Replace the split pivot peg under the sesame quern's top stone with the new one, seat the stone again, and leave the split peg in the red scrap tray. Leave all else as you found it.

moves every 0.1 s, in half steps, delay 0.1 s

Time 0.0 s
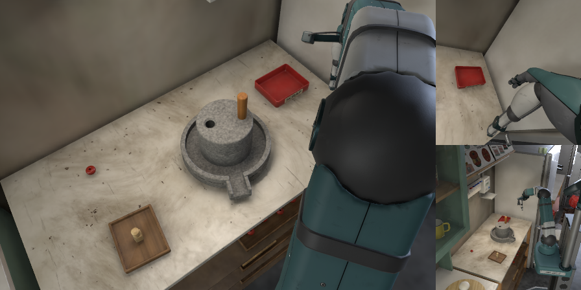C556 R560637393500600500533500595096t515488623i521606624m504606625e527554286

hold
B495500500
B482500500
B466500500
B455500500
B453500500
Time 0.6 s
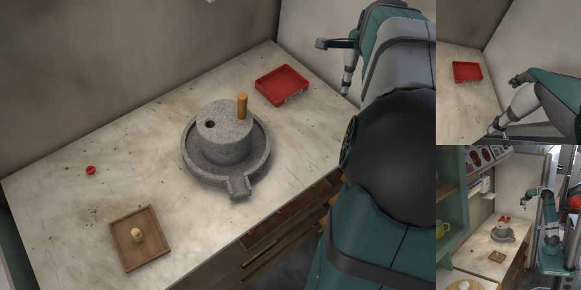C556 R567637387500600500533500595096t515488623i521606624m504606625e533554281

B459500500
B471500500
hold
hold
hold
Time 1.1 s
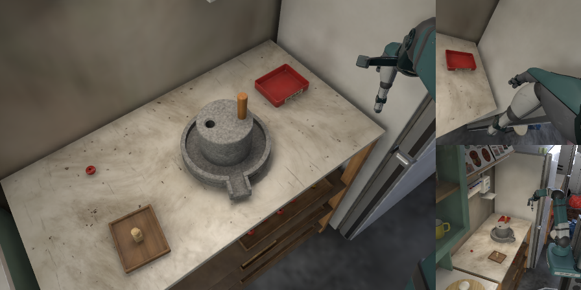C556 R579637377500600500533500595096t515488623i521606624m504606625e546554270

hold
hold
hold
R497500500t500501500i500499500m500499500
R490496501506504503500t500508501i500492501m500495500
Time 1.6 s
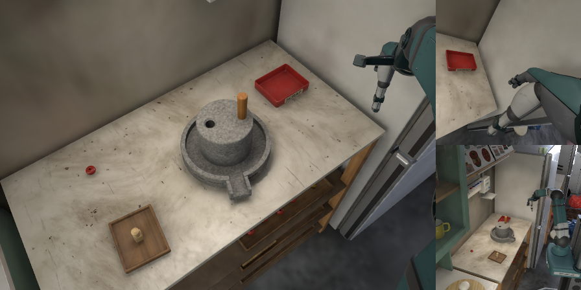C556 R579637377500600500533500595096t515488623i521606624m504606625e546554270

R477492503511508506500t500510503i500494502m500496501
R458486506518512510500t500506501i500495501m500496500
R443480506525518517500t500503500i500496500m500496500
R428478504532522524500i500497499
R414476504538522530500i500499499m500496499
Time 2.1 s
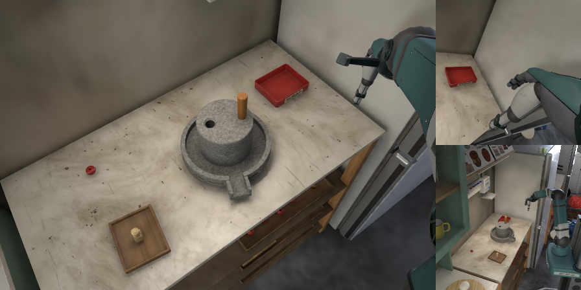C556 R568634379491598517544489589086t515497625i521596626m504600625e543551266

R408482507541520533500t500512501i500494501m500495500
R411488510540516537500t500501500i500500501m500498500
R414496513538514538500t500498500i500501500
R417504515537512542500t500494499
R415508514535508544500
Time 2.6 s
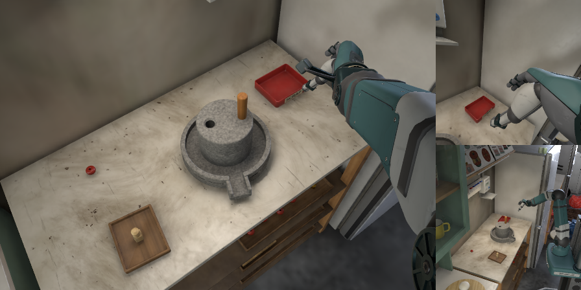C556 R543630383465575556565476572082t515499625i521595626m504596625e536548260

R415510514534506545500
R418514514532502547500
R418520514531500548500
R417526513530496550500
R417526513528494548500
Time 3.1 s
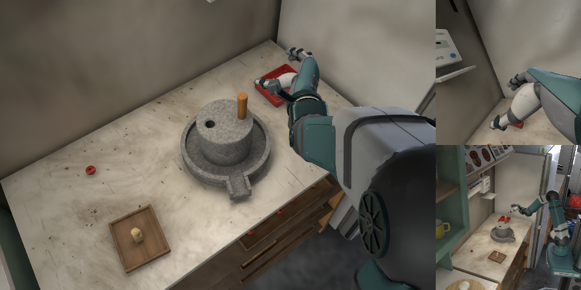C556 R523632387444539573574485565084t515498624i521596626m504596625e532552269

R422526513525492545500
R432526514521492541500
R449520511516492533500
R463514506510494521500
R482508501504496510500
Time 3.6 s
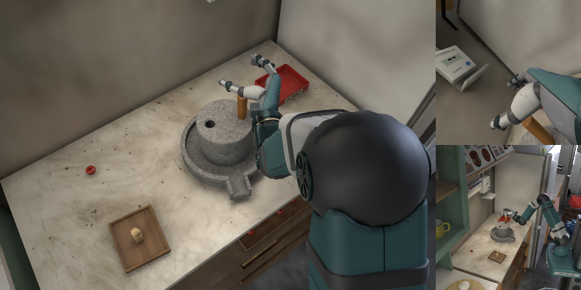C556 R505636391432503573573499569084t515498624i521596626m504596625e526563285

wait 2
R500500500500500500500
hold
Rt517510502i501508498m500504500
Rt544533496i502524491m500514499
Rt556560479i504535483m500534494
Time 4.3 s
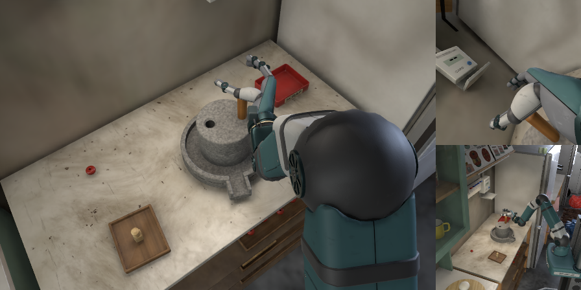C556 R504637391431500572572500569083t519499625i521597625m504597625e525565287

Rt539578460i505536476m500544485
Rt503575454i504525480m500536482
Rt484550467
Rt481526484i500504496m500510491
Rt490508495i499492506m500502498
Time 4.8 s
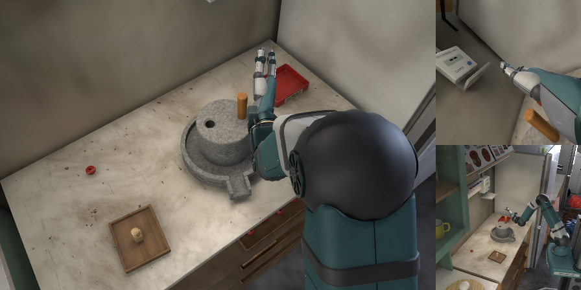C556 R504637391431500572572500569035t568594579i527642599m504647609e525565287

Rt498500502i498470515m501482510
Rt504495504i497450510m501455514
Rt505494505i498452501m501444505
Rt505495503i499468492m500456495
Rt503497501
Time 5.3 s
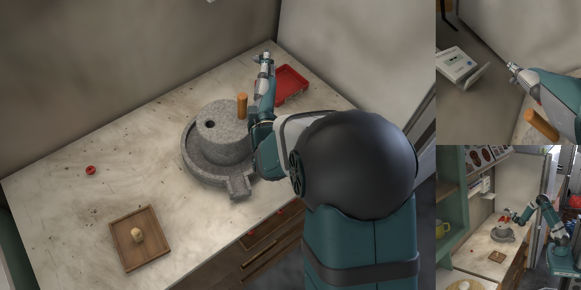C556 R504637391431500572572500569000t562599578i524594611m505607619e525565287

Rt502498501m500492496
hold
Ri499492495m500490494
R497512500t499500500i499493495m500492494
R494526500t498501499i499493496m500492495
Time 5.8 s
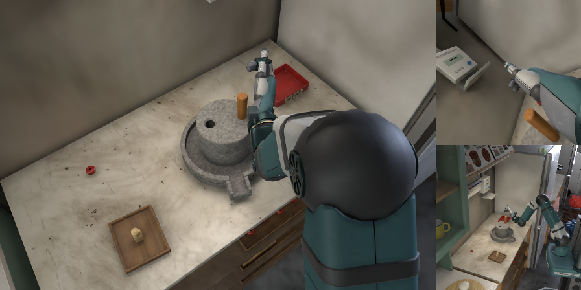C556 R504637391431500572572500569000t564595580i523578604m505582610e525565287

R492546500500498500500t496502499i500494497m500493496
R492558500t501500500i500497499m500496499
R493552501
R494536500i500500501m500500501
R497518500
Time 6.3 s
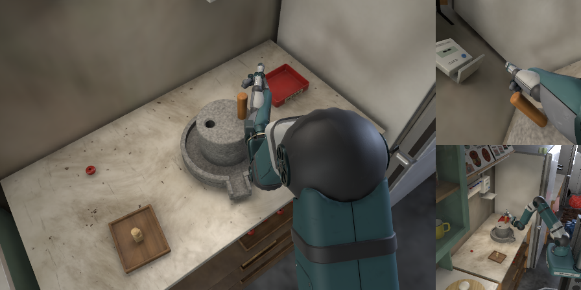C556 R502649391430500571571500570000t564596580i523570599m505572604e523573294

hold
R500500500500500500500
hold
R499500499i500490491m500489490
R489500494500498500500
R480500489500496500500i500491490m500490490
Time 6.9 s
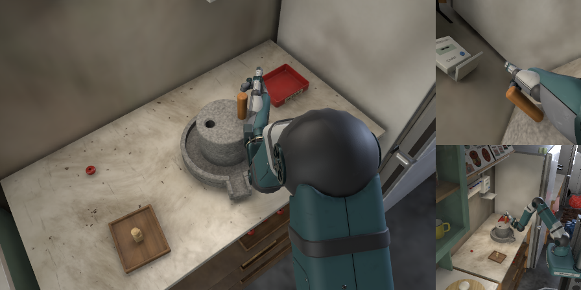C556 R501651391430500571571500570000t564596580i523567598m505569603e523575295

R472500486500494500500i500493490m500492489
R467500487500494500500i500495490m500494489
R475500491i499494490m500494488
R483500494500496500500i500500501m500493488
Rm500493488
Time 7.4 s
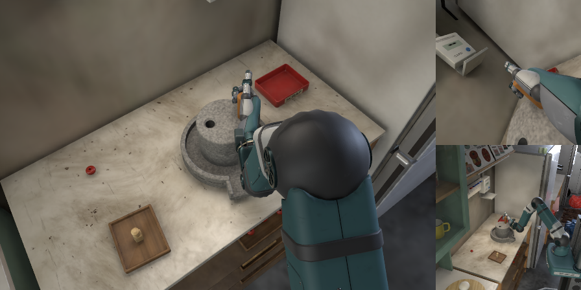C556 R495651388427500568568500573000t565596580i522555581m505555584e520574294

Ri501500500m500498497
Ri500499499m500500499
Ri500499498m500500499
Ri500498497
Ri500498496m500500496
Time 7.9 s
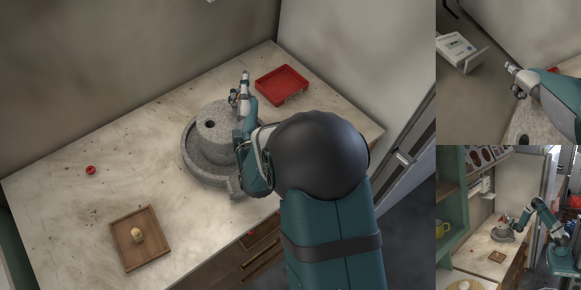C556 R494651387426500568568500574000t565596580i522555582m505550575e519574294

R501500501i500498495m500500496
R501500504i500498495m500500496
R503500506i500498495m500500495
R504500507i500499495m500500495
Ri500499496m500500495
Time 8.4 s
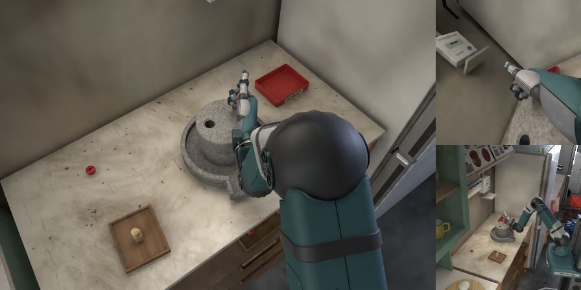C556 R493651388426500567567500574000t565595580i523552575m505549571e519574294

R504500507i500499496m500500495
R503500506500500500500i500499496m500500495
R501500504500500500500i500499496m500500495
R501502504i500499496
R500502503500500500500i500500496m500501495
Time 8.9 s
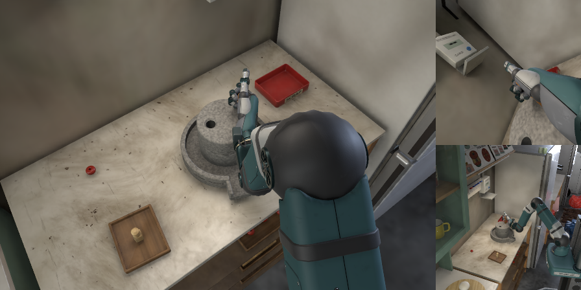C556 R494651389427500568568500573000t566595580i522550572m505546568e520574294

R497502503i500500495m500501495
Ri500500495m500501494
hold
R489504497i500500495m500502494
R487502496497496503500m500502494
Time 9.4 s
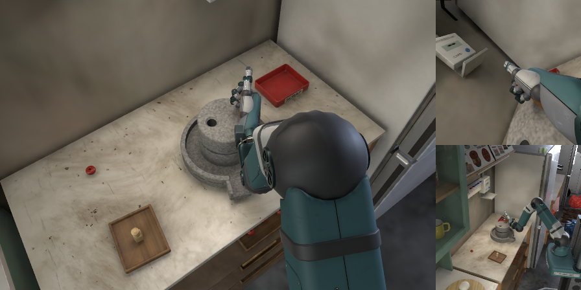C556 R496650390428500569569500572000t567595580i522548570m505543566e521575295

R486500497493496507500
R483498494492496508500i501500495m500503494
R482496493492496508500m500503494
R479492493492496508500m500503494
R477490494492496508500i500501494m500503494
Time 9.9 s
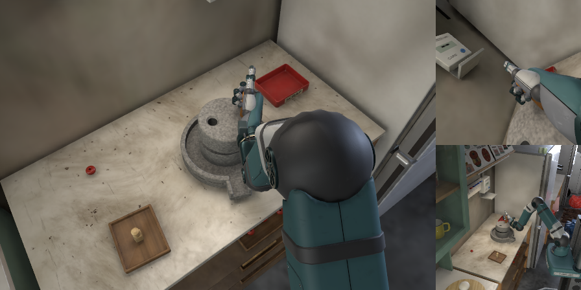C556 R497650391428500570569507572000t567594580i522546569m505541564e521573293

R476488493492494508500m500503494
R475484491492494508500i500501494
R475480491492496508500m501503494
R476478493493496504500i501501494m501502495
R479474496493496501500
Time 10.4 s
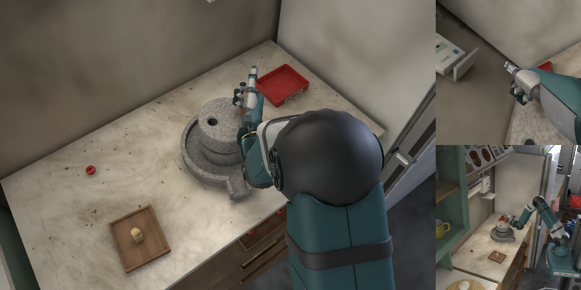C556 R497649390428498570568518571000t565595580i522544567m504541560e521570291

R480470494494496500500i501502494m501502495
R483470494i501502494
R490472496
Ri501503494
Ri501503494
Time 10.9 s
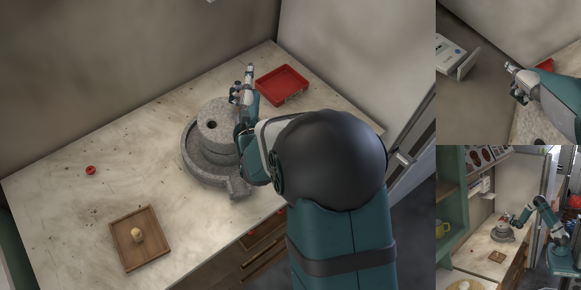C556 R495646390428497569567520571000t565595580i522540564m505541558e521568289

R497480497i501503494m501502496
R499482499i501503494
R501486499492500497500m501502496
hold
R501492499492500497500
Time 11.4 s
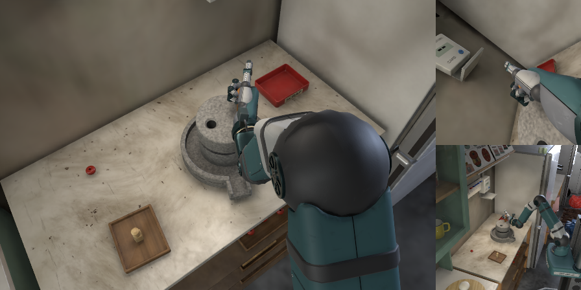C556 R494644390427497568567520572000t565596580i521538562m505540557e521567288

R501492499
hold
hold
R501492499492500497500
hold
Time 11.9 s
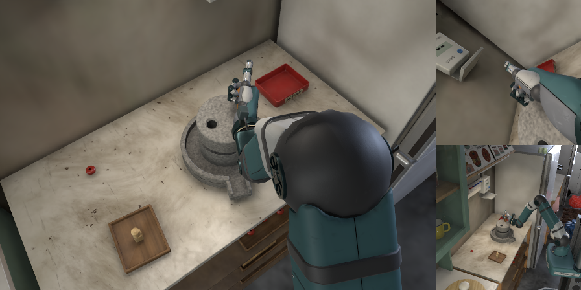C556 R494644390427498569567520572000t565596580i521538562m505540557e521566287

R501492496
R501492496493500499500
hold
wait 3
R501490496
hold
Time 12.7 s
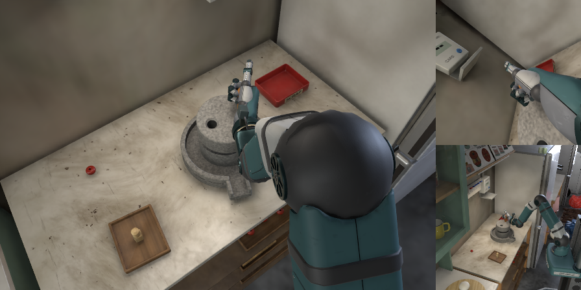C556 R494644390427499569567521571000t565596580i521538562m505540557e521566287

hold
R503492497
hold
hold
R500490500492500497500
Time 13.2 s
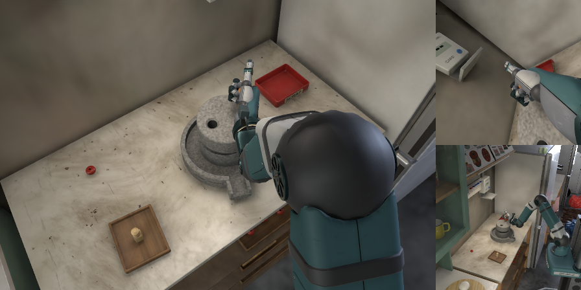C556 R494643390427499569567521571000t565596580i521538562m505540557e521566287

R500486503489500497500
R499482504484500496500
R496480504482500496500
R483472500486498497500
R466466494492494497500
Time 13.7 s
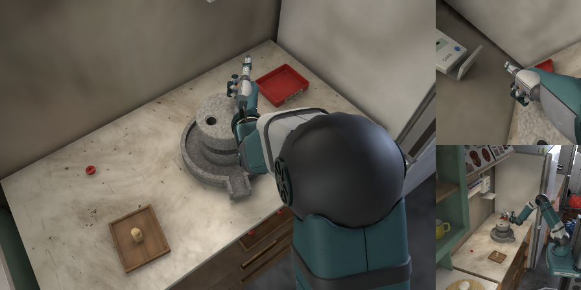C556 R493641391427504568567525570000t565596580i521538562m504540557e521564284

R441476489492490497500
R418490483492486497500
R404498486493484499500
R400496490493484499500
R400500490493482499500
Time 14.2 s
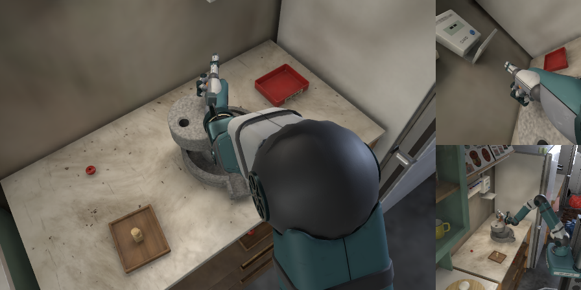C556 R473639389420504559558525577000t565596580i521538562m504540557e516563282

R400504484494482497500
R398506483494484497500
R400508484493484499500
R402518484492484497500
R408532484493486496500
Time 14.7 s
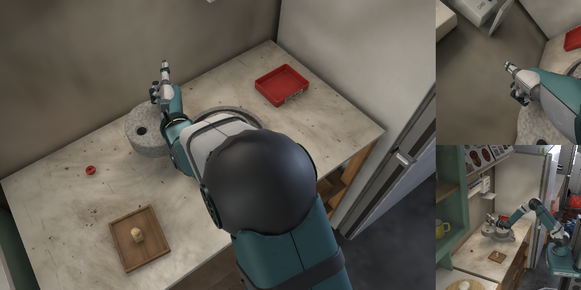C556 R446643386412504546546526585000t565596580i521538562m504540557e505568284

R428550487494488497500
R452566491494492497500
R475574494
R487568493
R496550496494498494500
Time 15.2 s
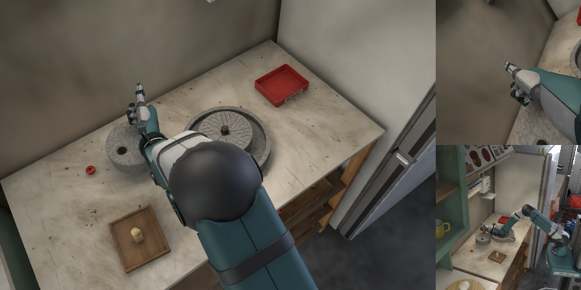C556 R431660384408503539539526588000t565596580i521538562m504540557e495581290

R500534497
R501522499
R503516500
R503506500
hold
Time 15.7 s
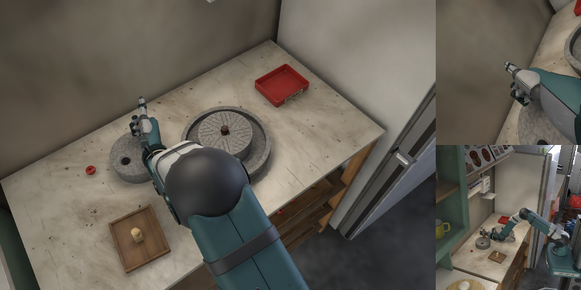C556 R430670384408504539539526589000t565596580i521538562m504540557e492590294

R503492497494500494500
hold
R503498500503500500500i501502495m501502496
R501502499507500499500i501505502m501502506
R501506499507498496500i501512518m501509525
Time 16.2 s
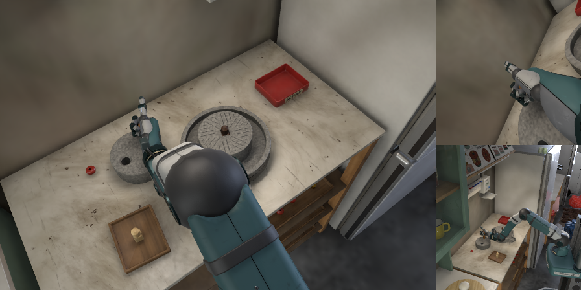C556 R430670384408502539538523590000t565596580i521538562m505540557e492591295

R503508497511498494500i501520524m500519535
R500512500516498493500i501518522m500520529
R499512499516498493500i500511513m499513515
R501510496517500494500i500506506m500507506
R506508486514500497500i500503502m500503502
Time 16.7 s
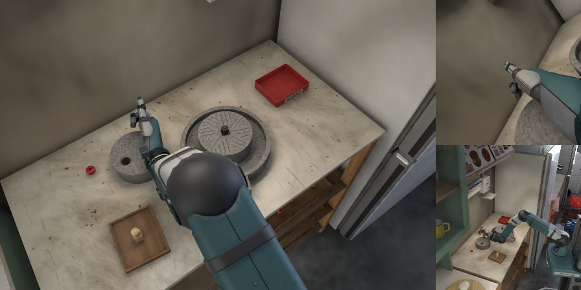C556 R430671383408501538538508592000t565596580i522558589m505559594e491595297

R514508475507500499500
R524506462506500500500t499500500
R530504453507500499500
R531504452
R533504453
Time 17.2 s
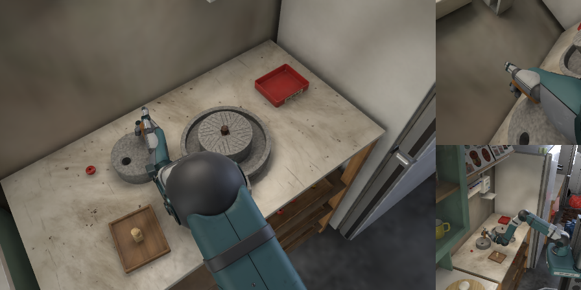C556 R435672375408500538538500592000t564596580i522562592m505562595e491595296

R528502458
R520502466i500496497
R513502482i500495497
Ri500495496
R506502497
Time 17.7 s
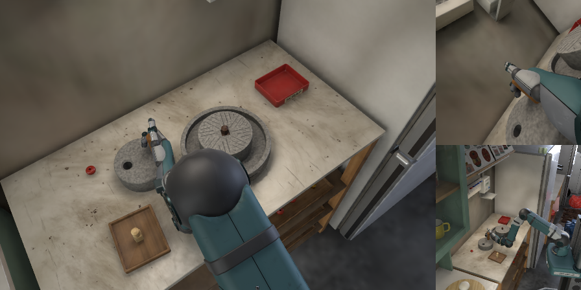C556 R439672367407500538538500593000t564596580i522561591m505562595e492592295

Ri500496497
hold
hold
R507490504i501514513m500518514
R508476508500502500500i501517514m500519514
R511458514i502519513
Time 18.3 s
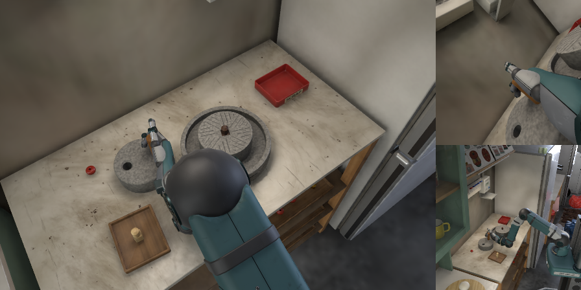C556 R439671367407500538538500593000t564596580i522561593m505564599e492591295

R514446517499504499500i501512505m500510504
R514436514i500505501m500505502
R514434511500504497500
R527448510500506480500
R541466510500506460500
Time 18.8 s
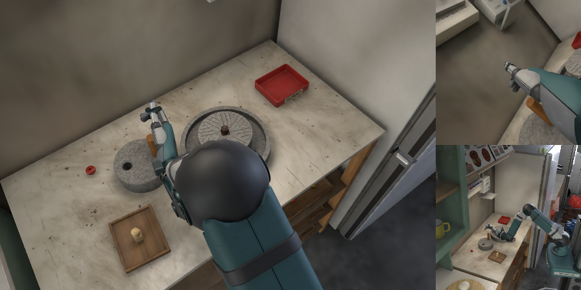C556 R443656371409501541541500591000t564596580i524580605m505584611e497579290

R551480509497506449500
R555490507496504442500
R558498507494500441500
R559502506493498442500
R558504507492494443500
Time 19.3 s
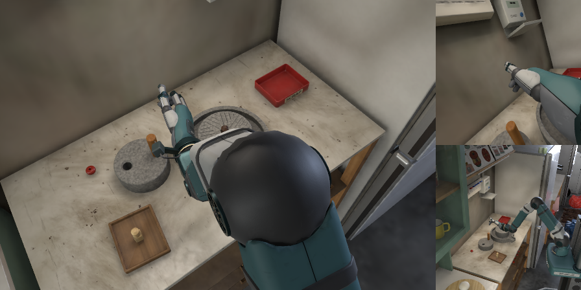C556 R456653373420542543540484590000t564596580i523580605m505584611e508564281

R558506510490492442500
R557506511489488443500
R558508513487486445500
R559508514486482446500
R559512514483480446500
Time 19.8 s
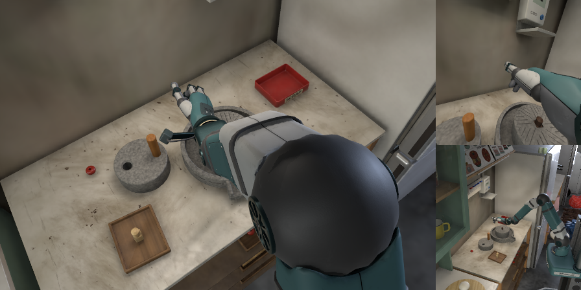C556 R473656375449580531521476595000t564596580i523580605m505584611e516558275

R558512513483476449500
R557514511480474452500
R558518513479474456500
R554520511482474462500
R541520510487480473500
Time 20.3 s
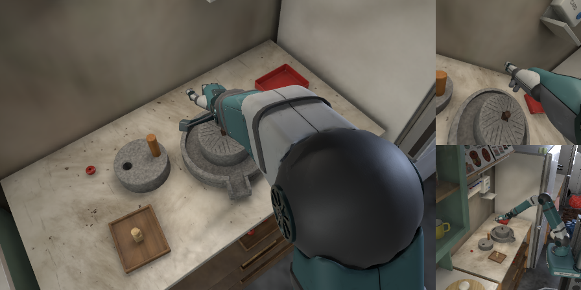C556 R489661377486599508491490599000t564596580i523580605m505584611e519558277

R524518507492486483500
R513512504
hold
R503500500500500500500
hold
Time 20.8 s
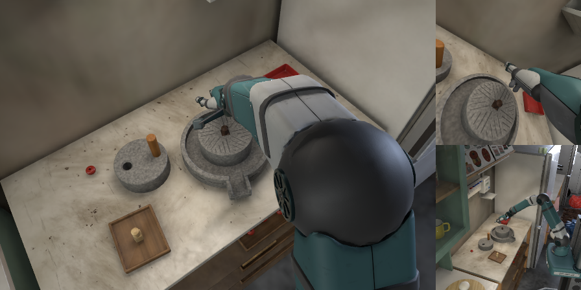C556 R496665378500600500479500598000t564596580i523580605m505584611e520561281

R500500500t501500500
Rt508491506i499503506m500496499
Rt512463524i497510516m500482493
Rt495432540i494519518m500468481
Rt457412538i494520511m501467470
Rt443427522i495512503m501478473
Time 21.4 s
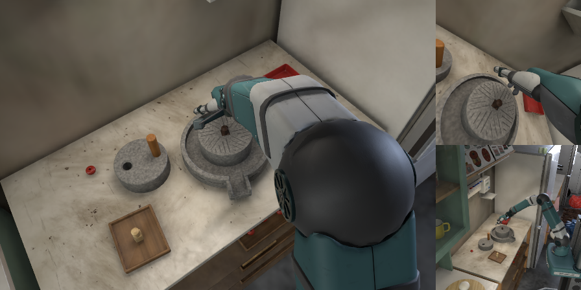C556 R496665378500600500479500598001t575563602i520593621m505566603e520561281

Rt458455505i497505500
Rt482479497m501497492
Rt491492497
hold
Rt495503501i500498501
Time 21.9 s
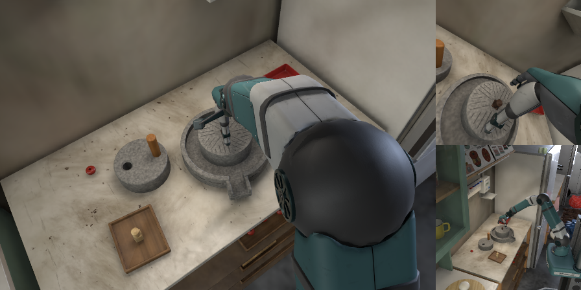C556 R496665378500600500479500598071t520489623i515606624m506544575e520561281

Rt498514504i500488504m500500498
Rt499505502i500498501m499500500
Rt500499500i500499500
Ri500503499m500500501
hold
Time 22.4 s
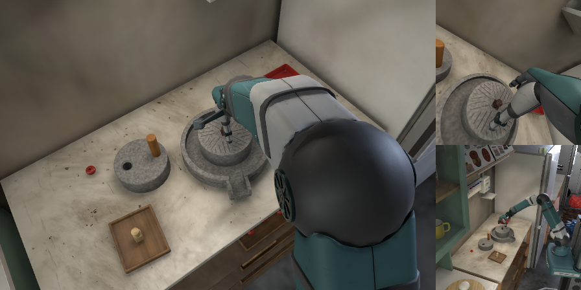C556 R496665378500600500479500598062t515495625i515601625m506544574e520561281

hold
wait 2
R499502501
R497502503
hold
hold
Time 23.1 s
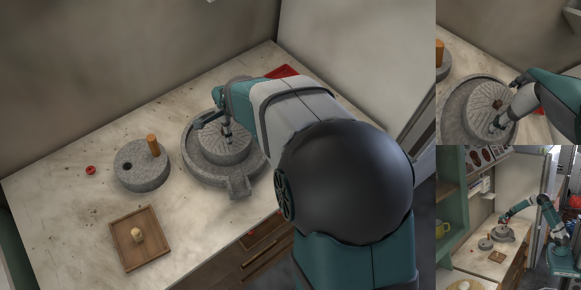C556 R495665378500600500479500598065t515492624i515599626m506544574e520561281

hold
R500512500t500510500i500494499
R501526499t500512500i500492499
R500532500t500511500i500491499
R500526503t500510500i500490500
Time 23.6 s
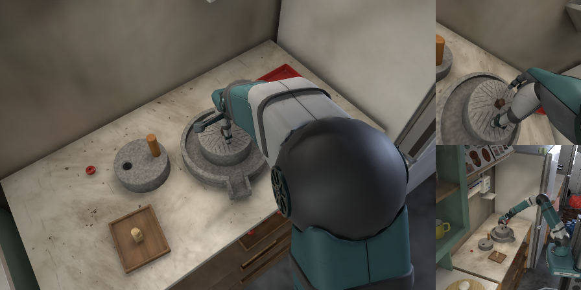C556 R496669378500600500479500598051t515502625i515591625m506544574e520562282

R500514503t500512500i500487500
R500506500t500511500i500488500
Rt500510500i500488500
Rt500509500i500495500
Rt500508500i500495500
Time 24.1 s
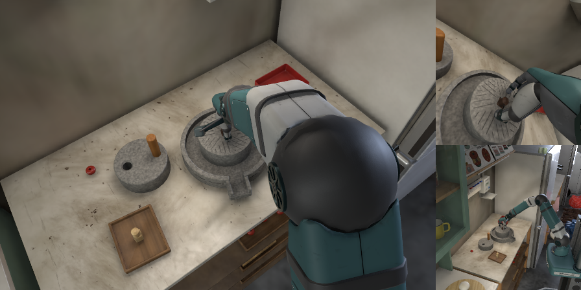C556 R495671378500600500479500598028t515517625i515574626m506544574e520564284

Rt500503500i500495500
Rt500504500
R501498501t500504500i500495500
Rt500505500i500495500
Rt500506500i500495500
